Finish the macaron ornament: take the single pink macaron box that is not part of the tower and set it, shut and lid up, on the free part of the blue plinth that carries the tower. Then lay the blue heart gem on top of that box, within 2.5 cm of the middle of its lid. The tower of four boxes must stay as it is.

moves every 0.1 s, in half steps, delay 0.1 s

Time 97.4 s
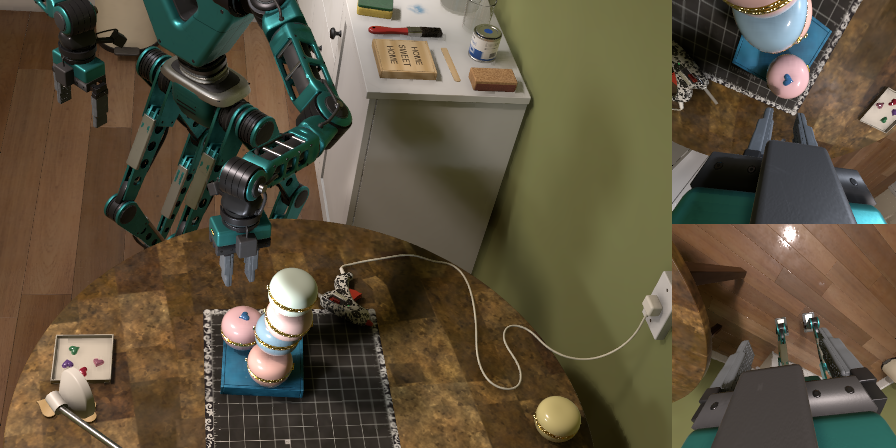C542 R412789636500600500422500562094e365725692 L496798543503600493407500463031e529759609

L488486526
L495492513
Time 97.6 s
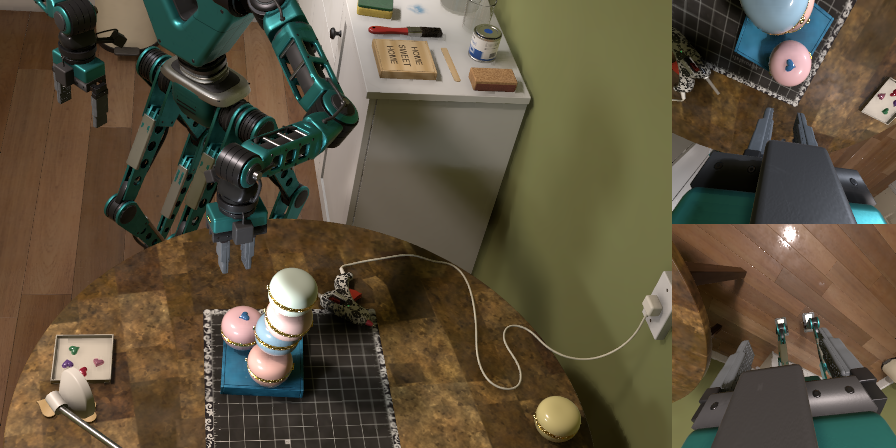C542 R412789636500600500422500562094e365725692 L494796547503600493407500463031e532759611

hold
hold
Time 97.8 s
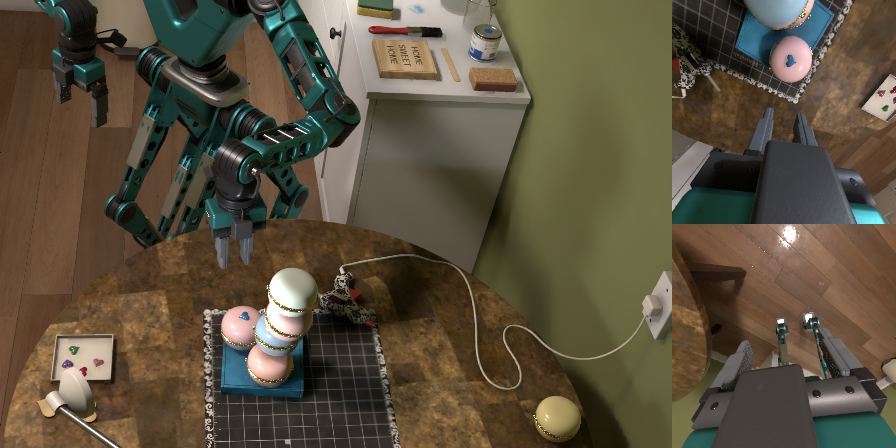C542 R412789636500600500422500562094e365725691 L494795548503600493407500463031e533759611

hold
hold
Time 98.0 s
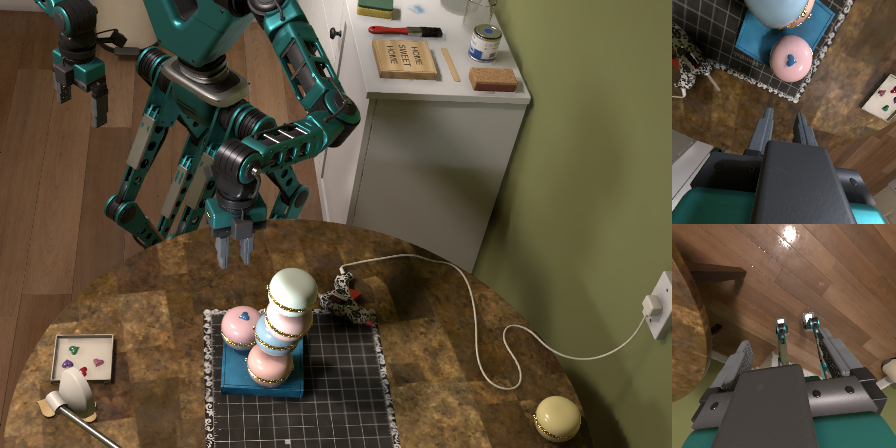C542 R412789636500600500422500562094e365725692 L494796548503600494407500463031e533759611

hold
hold
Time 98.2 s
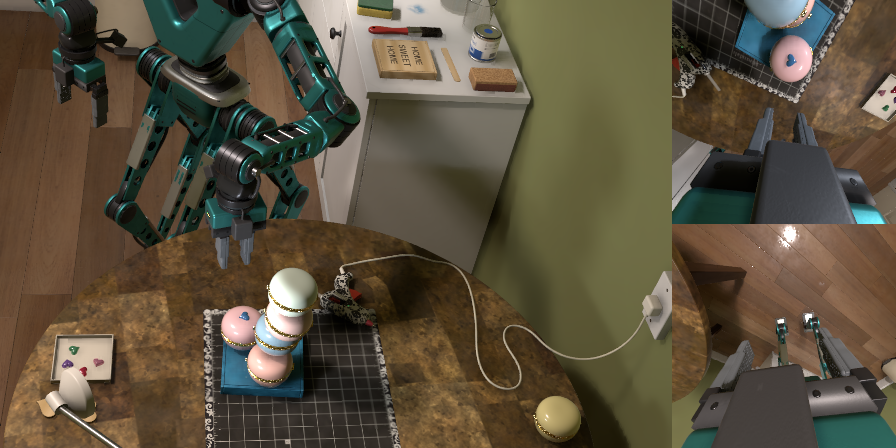C542 R412789636500600500422500562094e365725692 L494796548503600494407500463031e533759611

hold
hold
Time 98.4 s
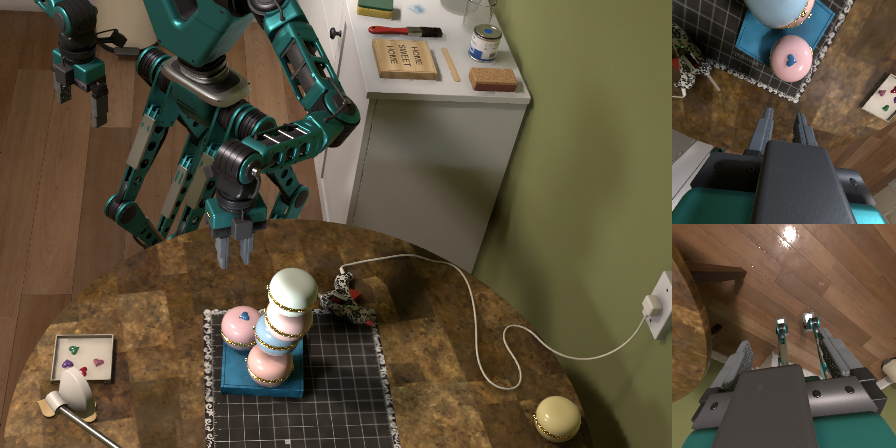C542 R412789636500600500422500562094e365725692 L494796548503600494407500463031e533759611

hold
hold
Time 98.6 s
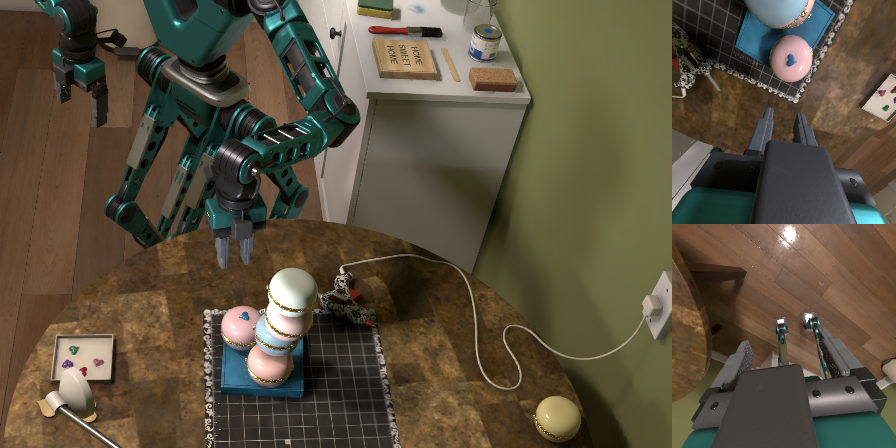C542 R412789636500600500422500562094e365725692 L494796548503600494407500463031e533759611

done
